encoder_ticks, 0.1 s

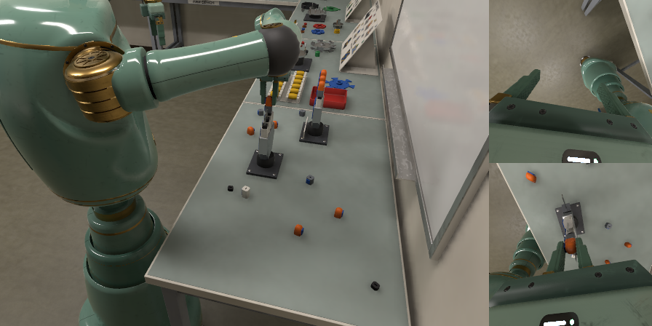R joints 104 16 -102 86 -111 97 -11, 495 -49 234, 1 -1 -100, 77 -64 1, 21. L joints -33 80 59 128 151 -142 87, 293 438 304, 0 0 -100, 0 -100 0, 110. Torso joints 367. Base. Camera 45 -850 711, 33 72 -61, 91 -42 0
3231,2232,884,3026,782,3153,1920,21,1668,2954,2714,3508,3768,431,3036,110,367,0,0,2048

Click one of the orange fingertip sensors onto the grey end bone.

3234,2228,882,3023,784,3160,1916,36,1668,2953,2714,3508,3767,431,3036,110,367,0,0,2048
